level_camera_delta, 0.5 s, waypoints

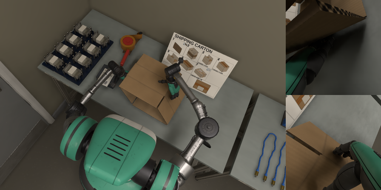R 234 1141 575, -38 89 23, 76 45 -47, 96, tips 15 -12 123, 21 100 126, 4 106 125, -13 107 122, -27 102 103. L -12 1296 673, -16 98 14, -98 -18 13, 29, tips 56 -104 75, 27 -142 98, 4 -154 101, -18 -145 98, -39 -123 85. Base. Camera 2122, 7 91 42, 100 -8 0

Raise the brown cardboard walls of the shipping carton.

R490506506500500501499t500501499i500497501m500500500r500500500 L500501500500499499499t500500500i500498498m500502502r501500500l500500500 B500500500
